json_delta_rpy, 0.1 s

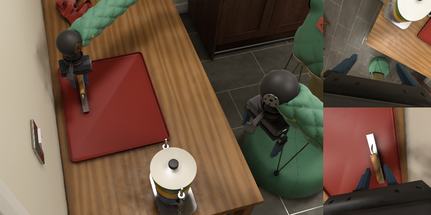R 996 -397 76, 0 0 -100, 96 -29 0, 37. L 694 216 288, 0 0 -100, 0 -100 0, 110. Camera 1200 533 1153, -31 -50 -81, -86 52 0

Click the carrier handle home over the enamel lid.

{"right": {"position": {"x": -0.4, "y": 0.4, "z": -4.7}}}
